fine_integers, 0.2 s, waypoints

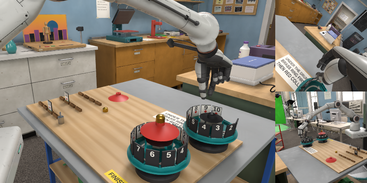R 840 176 172, 7 3 -100, 81 59 7, 16, tips 21 48 177, 34 85 178, 9 85 178, -14 57 94, -30 56 84. Base. Camera 335 -515 465, 29 89 -34, 95 -31 2
84029,17602,17230,14016,27531,862,1632,2105,4752,17702,3371,8508,17832,943,8520,17835,-1366,5697,9383,-3049,5591,8421,0,0,0

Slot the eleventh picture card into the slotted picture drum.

81118,22153,16657,14196,27489,858,1654,2105,4734,17705,3370,8516,17831,941,8528,17833,-1371,5685,9343,-2977,5604,8389,-17,6,-3
